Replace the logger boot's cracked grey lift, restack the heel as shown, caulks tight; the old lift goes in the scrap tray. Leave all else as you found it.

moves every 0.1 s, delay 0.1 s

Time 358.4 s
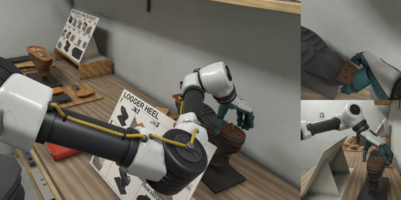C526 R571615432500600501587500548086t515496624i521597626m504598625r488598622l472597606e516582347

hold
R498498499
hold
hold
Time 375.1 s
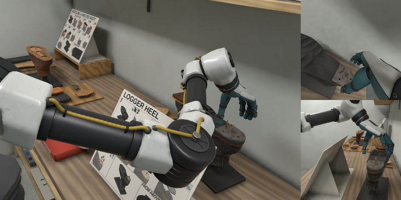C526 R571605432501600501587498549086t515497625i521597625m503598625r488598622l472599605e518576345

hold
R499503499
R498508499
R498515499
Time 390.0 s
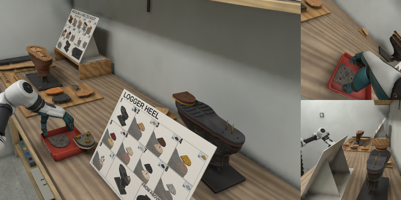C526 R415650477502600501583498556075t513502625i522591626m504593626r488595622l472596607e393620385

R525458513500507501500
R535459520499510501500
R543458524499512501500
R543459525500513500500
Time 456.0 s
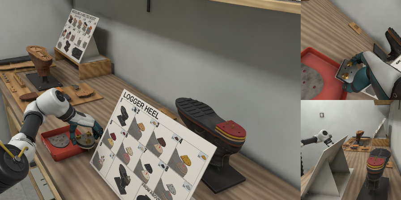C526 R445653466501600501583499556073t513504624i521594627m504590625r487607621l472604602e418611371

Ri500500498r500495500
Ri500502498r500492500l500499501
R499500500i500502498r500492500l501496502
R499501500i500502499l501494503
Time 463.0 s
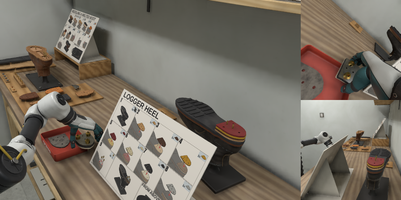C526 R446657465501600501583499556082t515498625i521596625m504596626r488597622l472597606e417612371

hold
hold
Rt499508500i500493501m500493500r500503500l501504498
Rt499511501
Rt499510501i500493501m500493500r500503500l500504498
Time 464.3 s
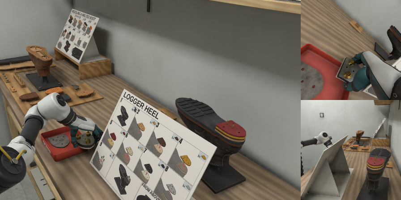C526 R446657465501600501583499556058t512508625i521583626m504581626r487604622l473601604e417612370

Rt502506500m500494499r500502500
hold
hold
R499496500
R499494500
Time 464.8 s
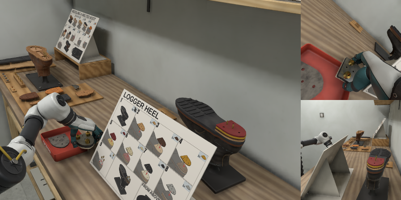C526 R446657465501600501583499556058t514507625i521583626m504578625r487606622l472602603e417612370

R499493500
R499493501
hold
hold
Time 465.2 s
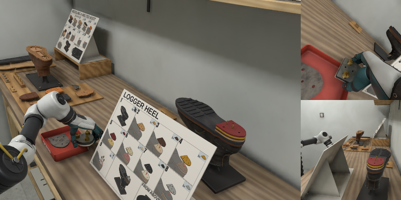C526 R446655465501600501583499556057t514508625i521583626m504576625r487606622l472602603e418611370

Rm500503500r500501500l500502499
Rt500506500m500504501
Rt499506500m500505500
hold
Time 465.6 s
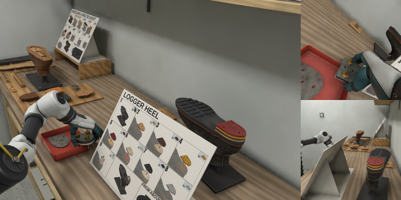C526 R446655465501600501583499556057t514508625i521583626m504578625r487607622l472604603e418611370

Rm500500499
Rm500496499
R499497500t501505500m500494499
Rt502505500
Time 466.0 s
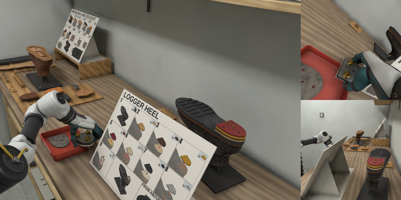C526 R446655465501600501583499556058t513508625i521583626m504580625r487607622l472604602e418611370

hold
hold
Rt500505500m500503501
Rt499505500m500505501
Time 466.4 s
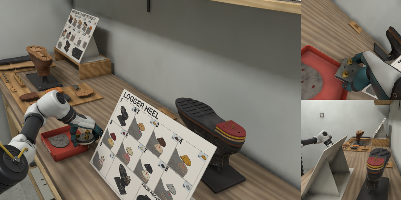C526 R446655465501600501583499556057t514508625i521583626m504576624r487607622l472604602e418611370

Rm501505501
Rm500501500
Rm500498500
Rm500495499
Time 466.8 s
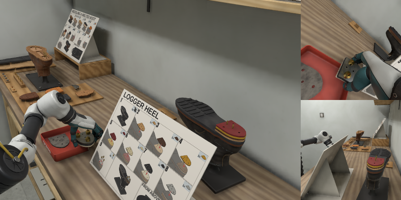C526 R446655465501600501583499556059t513508625i522583626m504581626r487607622l472604602e418611370

hold
hold
R499495500
R499492500
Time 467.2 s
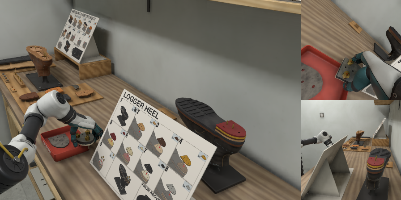C526 R446655465501600501583499556057t513508625i521583626m504578625r487607622l472604602e418611370

R499489500
R499487500
R499485500
R499485500
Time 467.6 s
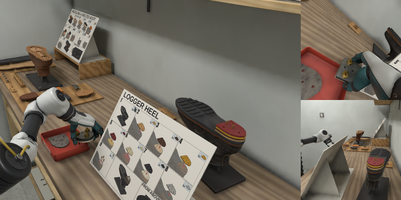C526 R446652465501600501583499556057t513508625i521583626m504577625r487607622l472604602e421609370

R499485500
R499488500
R499491501
R499494501
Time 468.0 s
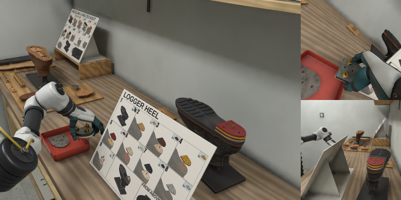C526 R446647465501600501583499556057t513508625i521583626m504577625r487607622l472604602e425605369

hold
hold
hold
hold
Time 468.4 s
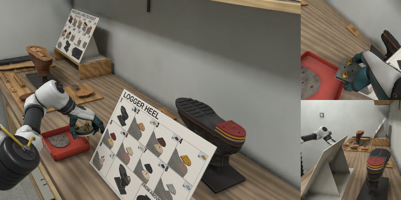C526 R446646465501600501583499556057t513508625i521583626m504577625r487607622l472604602e426604369

Rt501505500m500505500
Rt502505500
Rm500505500
hold
Rt500505500
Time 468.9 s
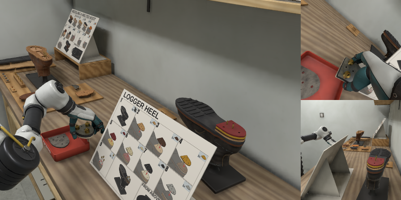C526 R446646465501600501583499556059t514508625i521583626m504582625r487607622l472604602e426604369

hold
hold
hold
hold
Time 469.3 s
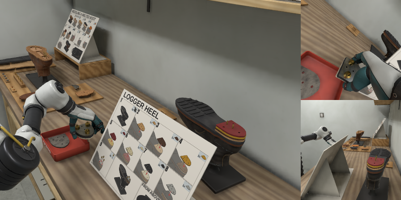C526 R446646465501600501583499556060t514508625i522583626m504583625r487607622l472604602e426604369

hold
hold
R500494503
R501488505
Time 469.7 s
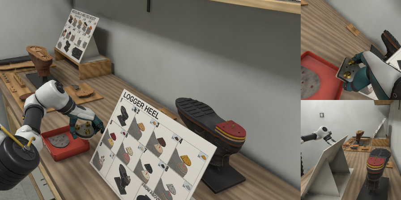C526 R446646465501600501583499556060t514508625i522583626m504583625r487607622l472604602e426604369

R503479508
R506471510
R507466512
R507465513
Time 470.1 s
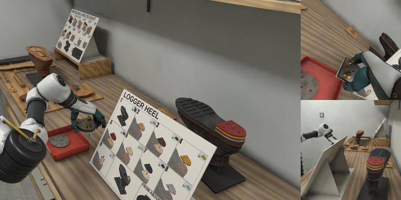C526 R448639467501600501583499556060t513508625i522583626m504583625r487607622l472604602e431599372

R507465514
R509465514
R513468514
R517472515
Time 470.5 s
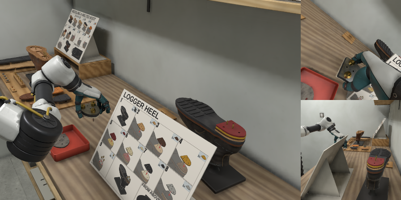C526 R451626472500600501583499556060t513508625i521583626m504583625r487607622l472604602e440589378

R521476517
R524477519
R525478519
R524478518
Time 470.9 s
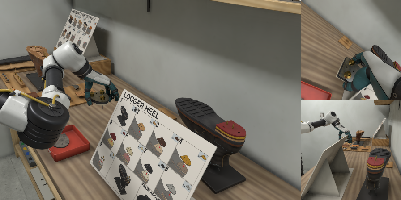C526 R460616479500600500583500556060t513508625i521583626m504583625r487607622l472604602e442587385

R524479517
R524478517
R523479517
R523478518
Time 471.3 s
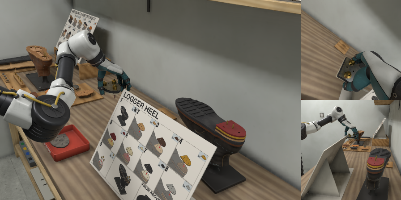C526 R471608486500600500583500556060t513508625i521583626m504583625r487607622l472604602e438591398

R523477518
R523476518
R522478516
R521479515
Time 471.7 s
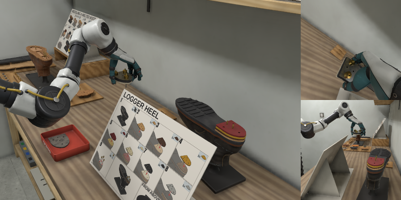C526 R481600494500600500583500556060t513508625i521583626m504583625r487607622l472604602e434590414

R516483510
R509488506
R503493502
hold
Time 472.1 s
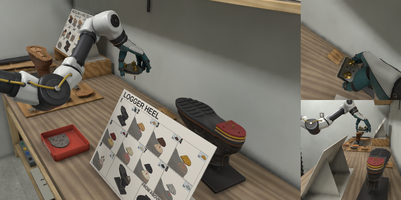C526 R488594499500600500583500556060t513508625i521583626m504583625r487607622l472604602e431585425

hold
hold
hold
hold
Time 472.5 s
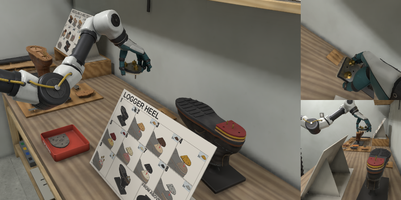C526 R488594499501600500583499556060t513508625i521583626m504583625r487607622l472604602e431585425

R499497498
R499496497
hold
hold
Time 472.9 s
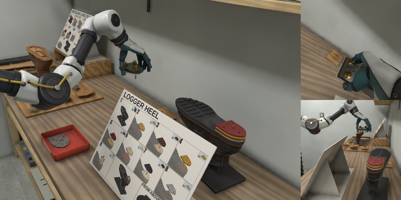C526 R489593499501600500583499556060t513508625i521583626m504583625r487607622l472604602e431585425

hold
hold
B499498500
B497495500
B495491500
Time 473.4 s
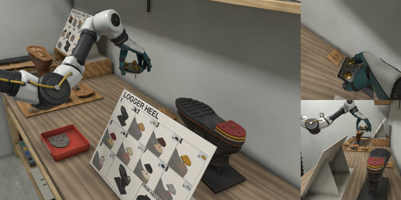C526 R489593499501600500583499556060t513508625i521583626m504583625r487607622l472604602e432585425

B492488500
B490484499
B488481499
B486477499
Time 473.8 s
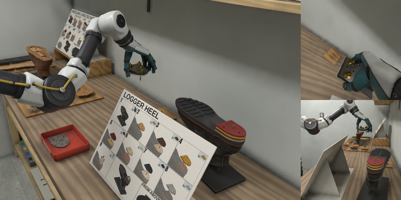C526 R494593494501600500583499556060t513508625i521583626m504583625r487607622l472604602e437585421

B484475500
B483472500
B481470499
B479467499
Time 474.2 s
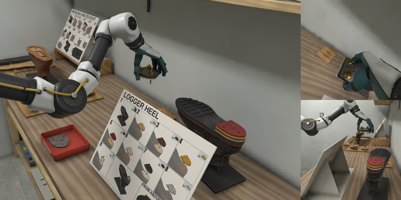C526 R505593486501600500583499556060t513508625i521583626m504583625r487607622l472604602e446585413

B478465499
R499497498 B478463499
B477462499
B476462499
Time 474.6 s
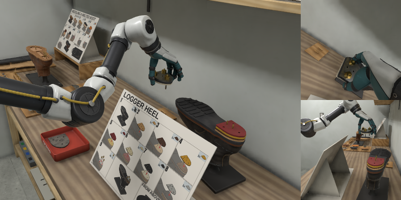C526 R519593475501600501583499556060t513508625i521583626m504583625r487607622l472604602e460585402

B475461499
B476461499
B476461499
B476461499
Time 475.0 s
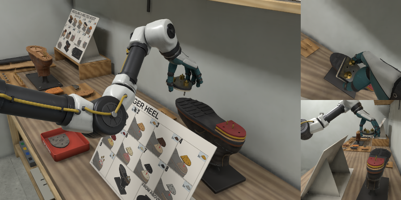C526 R532593464501600501583499556060t513508625i521583626m504583625r487607622l472604602e475585390

B477462499
B477463499
B478465499
B479466500
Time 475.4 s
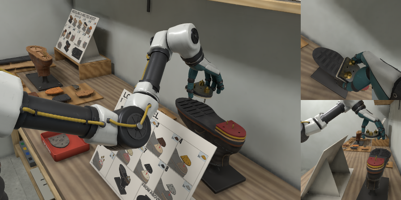C526 R549594451500600500583499555060t513508625i521583626m504583625r487607622l472604602e490585379

B481468500
B483471499
B484474499
B485477499
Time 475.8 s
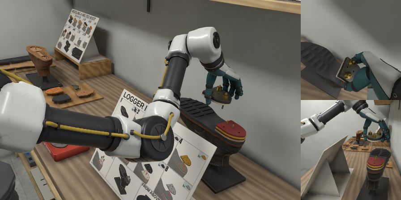C526 R562594441501600501583499555060t513508625i521583626m504583625r487607622l472604602e502585369

B487480500
B490483500
B492487500
B494491499
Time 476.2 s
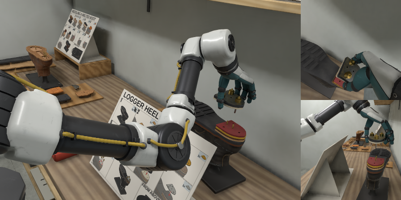C526 R569593435501600501583499555060t513508625i521583626m504583625r487607622l472604602e510585362

B496494500
hold
hold
hold
